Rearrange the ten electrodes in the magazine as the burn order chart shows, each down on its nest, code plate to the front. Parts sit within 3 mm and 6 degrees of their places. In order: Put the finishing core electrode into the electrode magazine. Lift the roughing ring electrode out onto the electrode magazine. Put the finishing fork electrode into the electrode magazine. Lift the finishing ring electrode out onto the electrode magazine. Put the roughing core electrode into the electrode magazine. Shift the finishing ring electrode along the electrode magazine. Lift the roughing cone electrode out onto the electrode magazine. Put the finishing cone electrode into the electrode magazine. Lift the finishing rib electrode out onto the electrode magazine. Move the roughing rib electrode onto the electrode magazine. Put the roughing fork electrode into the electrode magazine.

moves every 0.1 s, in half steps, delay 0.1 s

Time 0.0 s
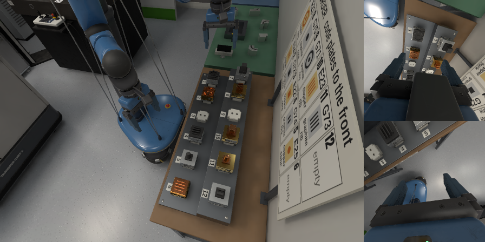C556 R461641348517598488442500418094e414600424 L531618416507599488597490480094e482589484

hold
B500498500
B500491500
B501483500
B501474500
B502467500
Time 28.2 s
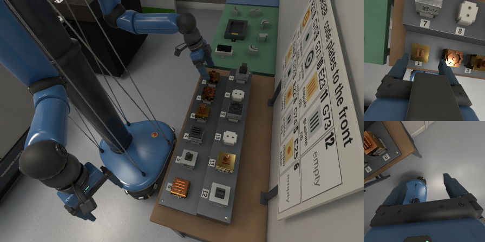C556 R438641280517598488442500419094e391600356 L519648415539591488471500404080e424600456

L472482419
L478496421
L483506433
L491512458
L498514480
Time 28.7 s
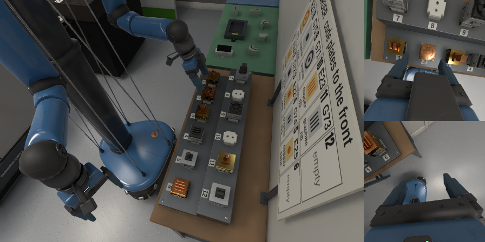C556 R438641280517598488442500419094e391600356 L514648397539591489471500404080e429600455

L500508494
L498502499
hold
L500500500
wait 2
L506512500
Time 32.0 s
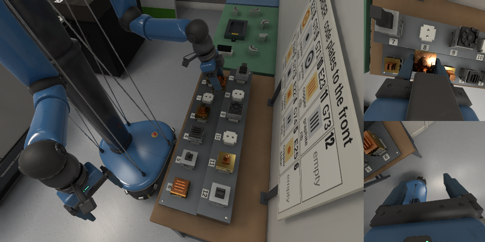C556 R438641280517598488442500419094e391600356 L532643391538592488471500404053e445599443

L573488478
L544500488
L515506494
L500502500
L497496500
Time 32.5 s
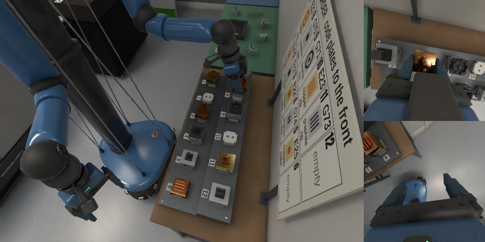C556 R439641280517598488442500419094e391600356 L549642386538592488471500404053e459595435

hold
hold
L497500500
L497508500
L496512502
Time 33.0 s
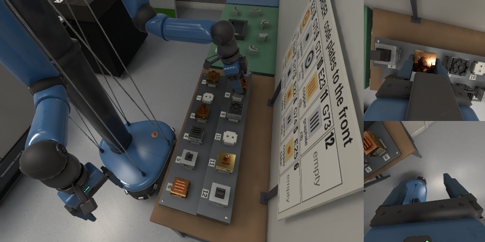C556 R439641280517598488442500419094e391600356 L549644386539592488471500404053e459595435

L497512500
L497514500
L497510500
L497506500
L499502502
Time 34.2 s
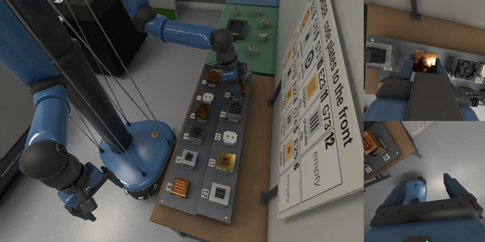C556 R438641280517598488442500419094e391600356 L549649386539591488471500404053e459595435

hold
hold
L497500500
hold
hold
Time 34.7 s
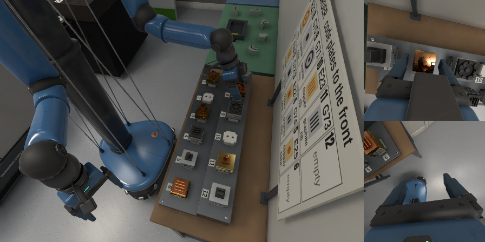C556 R438641280517598488442500419094e391600356 L549649386539591488471500404080e459595435

L500500500
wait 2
L496490502
L491478505
L482456509
L477438518
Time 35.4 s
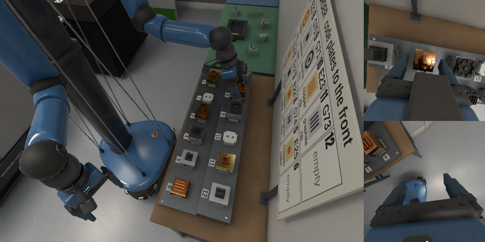C556 R438641280517598488442500419094e391600356 L548647386539591488471500404080e458596436

L480434533
L489442551
L506464570
L524488583
L531506581
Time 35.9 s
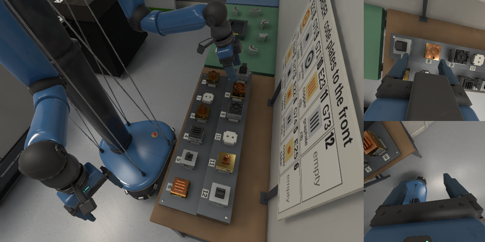C556 R438641280517598488442500419094e391600356 L546632399539591488471500404080e454598442

L529514569
L521518544
L510516519
L505510507
hold
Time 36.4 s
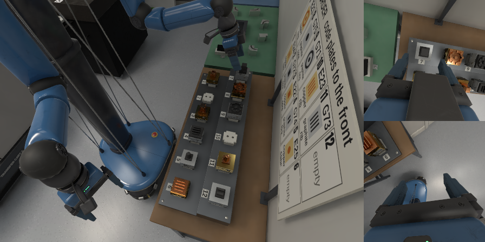C556 R438641280517598488442500419094e391600356 L551636412539591488471500404080e454598444

hold
hold
L504510498
L511526496
L518544494
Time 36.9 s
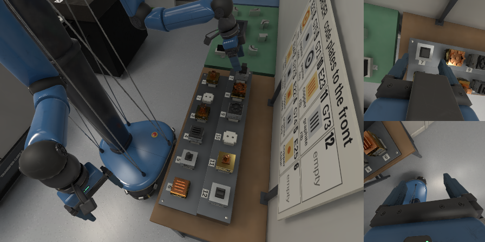C556 R438641280517598488442500419094e391600356 L552637412539591488471500404080e454598444

L522554492
L518546494
L514528496500500500460
L507514498500500500460
L500504500500500500460
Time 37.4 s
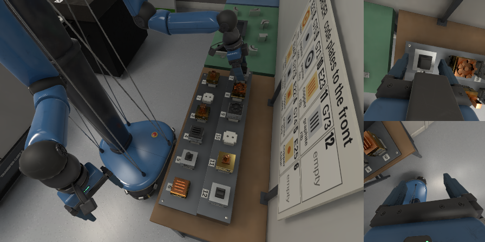C556 R438641280517598488442500419094e391600356 L557648411539592488471500404080e458596443

hold
L500500500
hold
hold
hold
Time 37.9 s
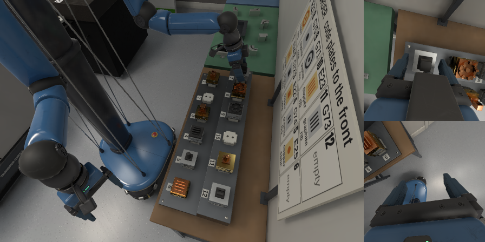C556 R438641280517598488442500419094e391600356 L557649411539592488471500404073e459596443

L500498500500500500460
L500498500501500498460
L500498500498500499490
L499498502498500499490
L499498502500500500490
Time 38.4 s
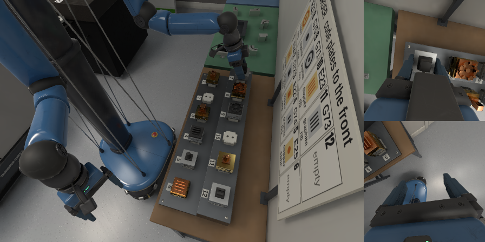C556 R438641280517598488442500419094e391600356 L557649411539591488471500404053e458596443

L500494500
L500484500
L497466497
L493446496
L476438491
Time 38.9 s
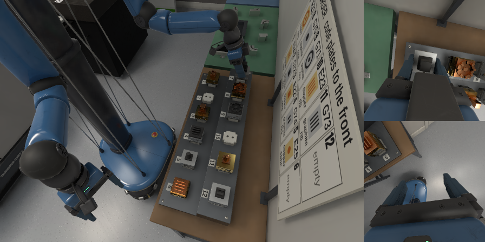C556 R438641280517598488442500419094e391600356 L557646411539591488471500404053e458596443

L453444481
L429462472
L414480462
L409498460
L407514461
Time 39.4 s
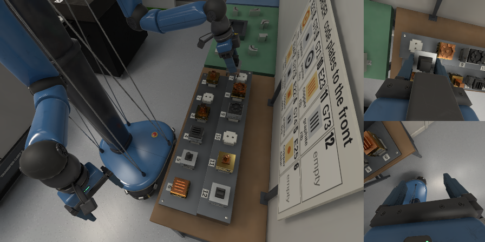C556 R438641280517598488442500419094e391600356 L542634404539591489472500404053e449599444

L415534465
L428556468
L447568476
L469570487
L484558494
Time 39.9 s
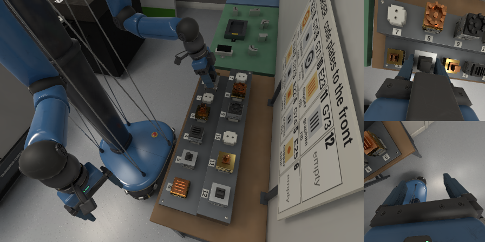C556 R438641280517598488442500419094e391600356 L522646395539591489472500404053e435601450

L493536499
L497518500
hold
hold
hold
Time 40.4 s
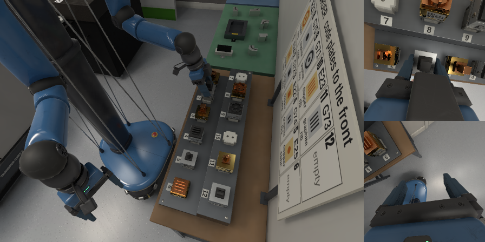C556 R438641280517598488442500419094e391600356 L520656394539591488471500404053e434601451

L500504500
L500512500
L499516502
L499516502
L497516500
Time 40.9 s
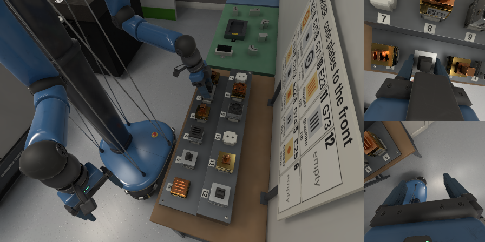C556 R438641280517598488442500419094e391600356 L520659394539591488471500404053e434601451

L498514499
L500510500
L500504500
L500500500
hold
hold
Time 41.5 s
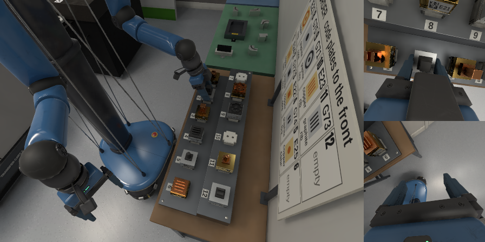C556 R438641280517598488442500419094e391600356 L520662394539591489471500404053e434601450

L500500500500500500527
hold
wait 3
L499498502
hold
hold
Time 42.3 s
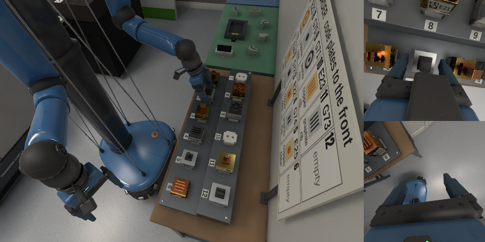C556 R438641280517598488442500419094e391600356 L520662395539591488471500404080e434601450

L500500500
hold
hold
L497490500
L497480500
L504462498
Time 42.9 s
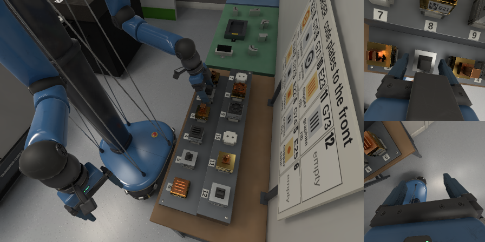C556 R438641280517598488442500419094e391600356 L519661395539591488471500404080e434601451

L514446496
L535434490
L555432484500500497500
L568434479
L571440478
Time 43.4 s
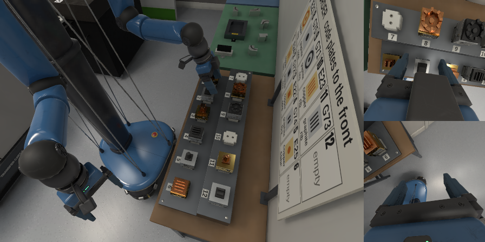C556 R438641280517598488442500419094e391600356 L530643391540591488471500404080e443600445

L565452482
L554466485
L536484488
L521498494498500499500
hold
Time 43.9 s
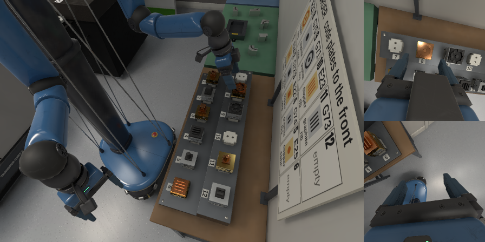C556 R438641280517598488442500419094e391600356 L543636388540591488471500404080e453597438

L501500498
hold
hold
L504512498
L511526496
L519542495
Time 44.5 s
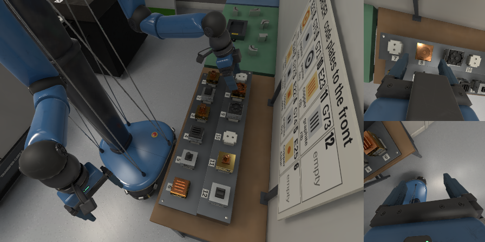C556 R438641280517598488442500419094e391600356 L544637387540591488471500404080e454597437

L524554494
L521546494
L514528496501500498460
L506514500501500498460
L501504498500500500460
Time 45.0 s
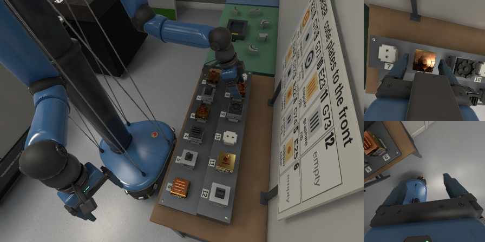C556 R438641280517598488442500419094e391600356 L549648386541591488471500404080e458596436

hold
L500498500500500500460
L500500500500500500460
L500500500500500500490
L500500500500502500490
L500500500500502500490
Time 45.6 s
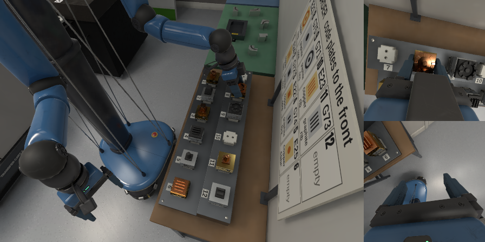C556 R438641280517598488442500419094e391600356 L549649386541591488472500404053e458595435

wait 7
L500502500
hold
hold
L500492500
L500482500
L502460504
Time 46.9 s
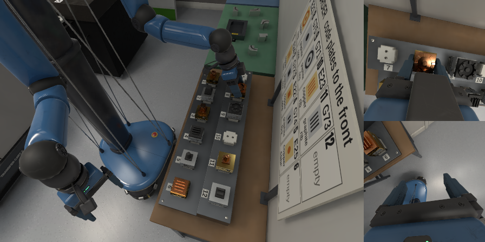C556 R438641280517598488442500419094e391600356 L549649386540591488471500404053e458595435

L504442511
L509444533
L513452556
L522472576
L527492586
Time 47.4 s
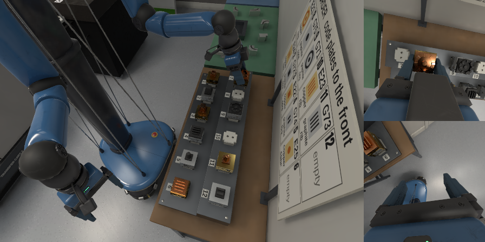C556 R438641280517598488442500419094e391600356 L552637394540591488470500404053e458596438

L525508579
L517514561
L507516535
L501510511
L497502503
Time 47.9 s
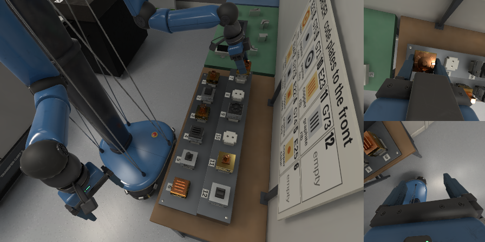C556 R439641280517598488442500419094e391600356 L557642411540591488471500404053e458597443

L497496500
hold
hold
hold
L497494500
hold
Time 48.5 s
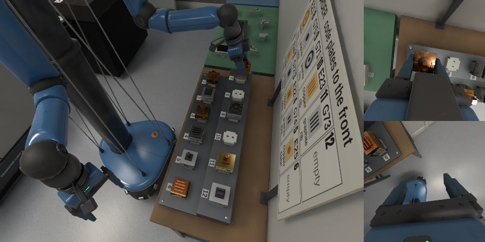C556 R439641280517598488442500419094e391600356 L557643411540591488471500404053e458597443

L496492499
hold
hold
hold
L496500502498498499500
L496508502
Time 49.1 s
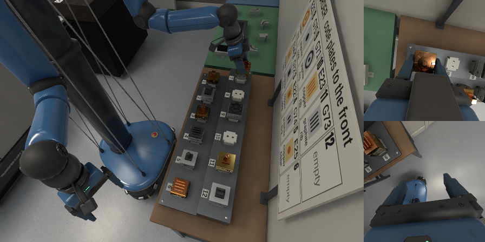C556 R439641280517598488442500419094e391600356 L557643411540591488471500404053e458597443

L496512502
L497512500
L497512500
L497512500
L497506500
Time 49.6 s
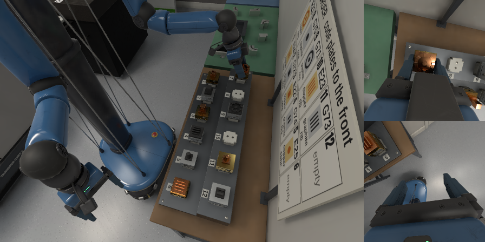C556 R439641280517598488442500419094e391600356 L557648411541591488471500404053e457597443

L497500500
L497496500
L497496500
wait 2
L497500500500500500527
hold
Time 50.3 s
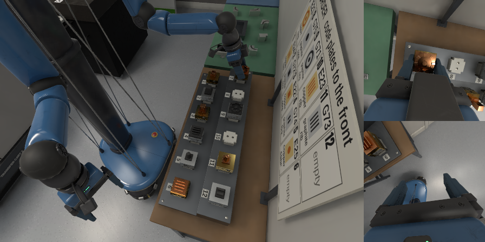C556 R438641280517598488442500419094e391600356 L557649411541591488471500404053e457597443

L497498500
hold
hold
hold
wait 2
L500500500
